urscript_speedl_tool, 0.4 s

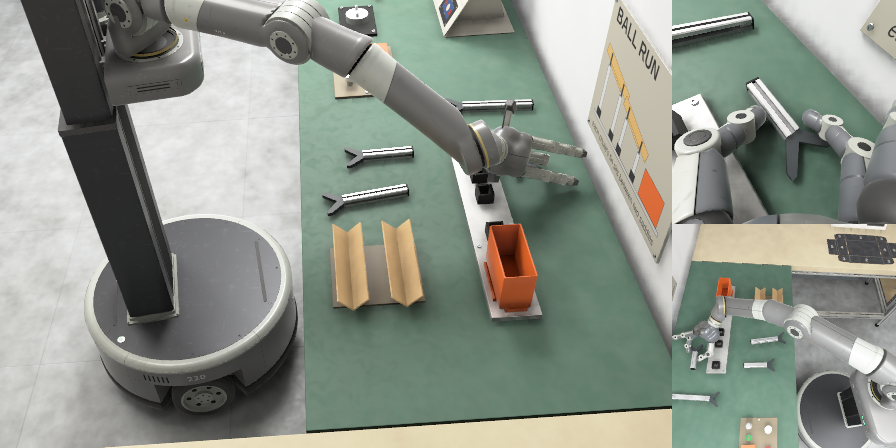R 356 1041 1266, 51 58 63, 82 -11 -56, 43, tips 0 -34 176, 30 121 160, 0 32 178, -30 120 161. Camera 1068, -3 70 72, 100 5 0

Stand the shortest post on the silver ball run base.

speedl(in_tool([-0.006, -0.006, 0.012, 0.00, 0.00, 0.00]), a=5)
rq_move(211)
set_thumb([0.000, 0.017, 0.000])
set_index([0.000, 0.000, 0.000])
set_middle([0.000, -0.015, 0.000])
set_ring([0.000, 0.000, 0.000])
